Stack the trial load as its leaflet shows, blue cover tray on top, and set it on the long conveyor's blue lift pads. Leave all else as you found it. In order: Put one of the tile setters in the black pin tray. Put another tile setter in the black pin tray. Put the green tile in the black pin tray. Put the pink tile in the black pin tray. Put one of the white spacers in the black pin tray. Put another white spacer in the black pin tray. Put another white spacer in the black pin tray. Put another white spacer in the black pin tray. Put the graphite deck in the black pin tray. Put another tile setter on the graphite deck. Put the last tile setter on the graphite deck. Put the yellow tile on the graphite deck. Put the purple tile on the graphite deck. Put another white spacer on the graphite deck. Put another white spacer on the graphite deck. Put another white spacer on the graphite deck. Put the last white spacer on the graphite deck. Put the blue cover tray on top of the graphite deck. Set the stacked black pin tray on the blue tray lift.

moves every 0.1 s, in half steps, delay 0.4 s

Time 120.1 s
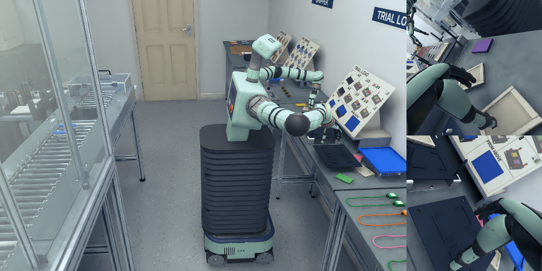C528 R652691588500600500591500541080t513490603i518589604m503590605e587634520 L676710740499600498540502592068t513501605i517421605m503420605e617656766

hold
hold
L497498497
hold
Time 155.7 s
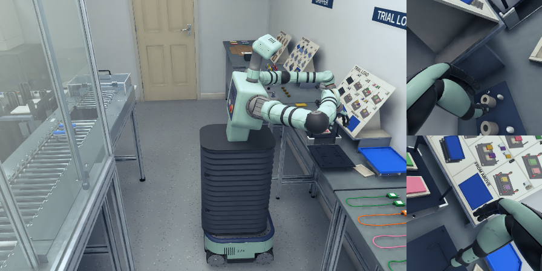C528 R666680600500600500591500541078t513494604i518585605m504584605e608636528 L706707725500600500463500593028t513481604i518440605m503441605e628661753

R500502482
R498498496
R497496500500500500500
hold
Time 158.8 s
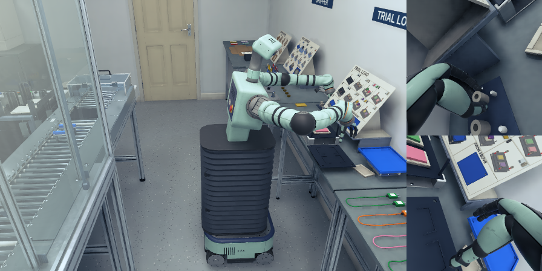C528 R668684581500600500584500555078t513494604i518585605m504584605e592633522 L706713725500600500463500593017t513476604i518446605m503447606e628664752

Lt501488496i499506497m500503497
Lt501486495i499508497m501504497
hold
Lt500492498i500505499m501503499
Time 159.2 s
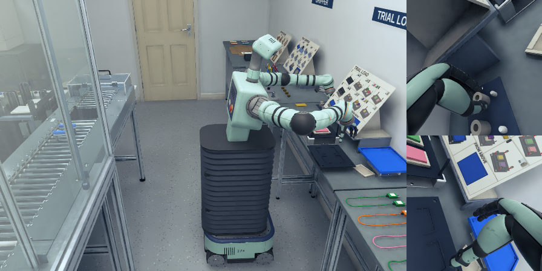C528 R668684581500600500584500555078t513494604i518585605m504584605e592633522 L706713725500600500463500593014t513476605i518448606m503450606e628664752

Lt500493498m500504499
L497494500i500506498
L497486500
L494476500
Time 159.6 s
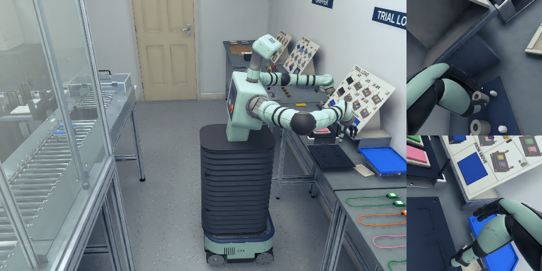C528 R668684581500600500584500555078t513494604i518585605m504584605e592633522 L706713725500600500463500593011t513473604i518449605m504450605e628664752

L483462498e491478519
L466450497
L440448493500502500500
L414452489499504502500t500490497i499506498
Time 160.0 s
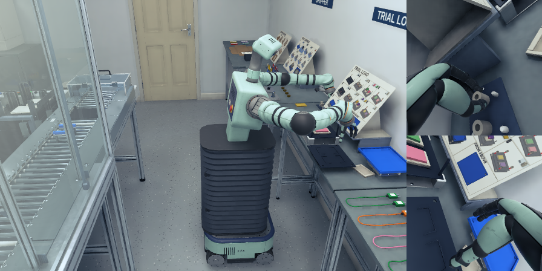C528 R668684581500600500584500555078t513494604i518585605m504584605e592633522 L706711725500600500463500593011t513473604i518449605m503450605e628664752

L397458485497504500500t500489497m501505498
L392462478499504502500t501488497i499507498
L411462462497506503500
L436462442497506503500m500505498
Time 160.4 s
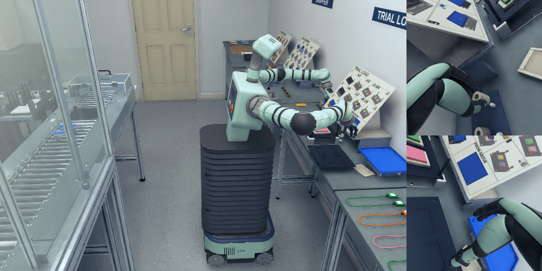C528 R668684581500600500584500555078t513494604i518585605m504584605e592633522 L697701724500600501464499593011t513473604i518450605m503450605e622658761

L469462417
L494462397499504502500
L505462388499506502500t500491497i499506498
L508462387t500492497i499505498m500504498e565486443
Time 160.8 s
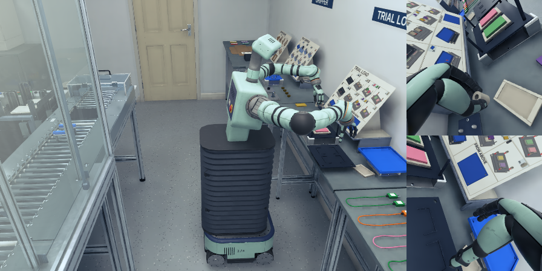C528 R668684581500600500584500555078t513494604i518585605m504584605e592634522 L677693717501600500467500594011t513473604i518449605m504450605e608652773

L507470400500504500500t500491497i499506498
L504478416t500489497i500507498m501505498
L502490446498502499500t500488496
L500498473
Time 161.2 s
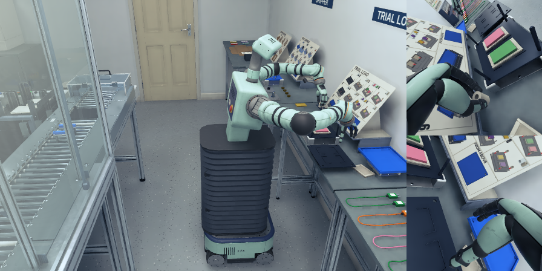C528 R668684581500600500584500555078t513494604i518585605m504584605e592634522 L676686694499600500470499595011t513473604i518449605m503450605e616650767

L499500492t500490497i499506498m500504498
R497496503 Lt500493498i499505498
hold
hold
